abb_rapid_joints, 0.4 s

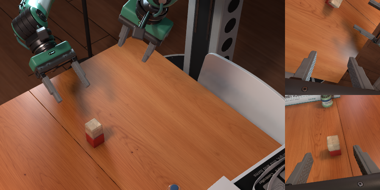R joints 61 5 -57 73 87 -59 140, 650 195 132, 0 84 -54, 100 0 0, 75. L joints -32 122 38 115 124 -64 60, 519 294 265, 12 -30 -95, 35 -88 33, 58. Torso joints 525. Camera 1025 932 952, -44 -53 -72, -76 64 -1
T_ROB_R: MoveAbsJ [61.2,4.5,-57.2,73.4,86.6,-59.4,139.8], vmax, fine, tool0;
T_ROB_R: g_MoveTo 75.3;
T_ROB_L: MoveAbsJ [-32.2,121.8,38.5,114.6,124.0,-63.9,60.1], vmax, fine, tool0;
T_ROB_L: g_MoveTo 58.4;
Set_torso [525.4];

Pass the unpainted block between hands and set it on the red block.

Stop;
